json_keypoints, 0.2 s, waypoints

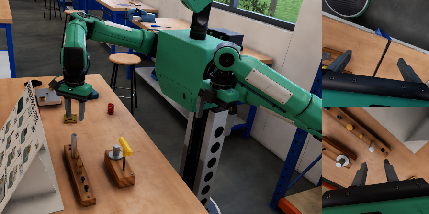R 618 43 1072, -1 0 -100, 62 -79 0, 39. L 333 419 1172, 0 0 -100, 0 100 0, 110. Base. Camera 970 955 1592, -56 -70 -43, -81 58 11
{"right": {"points": [618.9, 42.9, 1192.1, 599.7, 66.3, 1072.3, 636.3, 19.5, 1072.0]}, "left": {"points": [332.8, 418.6, 1291.6, 332.6, 483.7, 1171.6, 332.6, 353.7, 1171.6]}, "base": [0.0, 0.0, 0.000]}

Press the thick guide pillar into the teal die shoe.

{"right": {"points": [628.4, 61.8, 1168.0, 610.4, 85.5, 1048.0, 647.0, 38.6, 1048.0]}, "left": {"points": [332.7, 418.7, 1291.5, 332.6, 483.8, 1171.5, 332.6, 353.8, 1171.4]}, "base": [-0.1, 0.1, 0.000]}
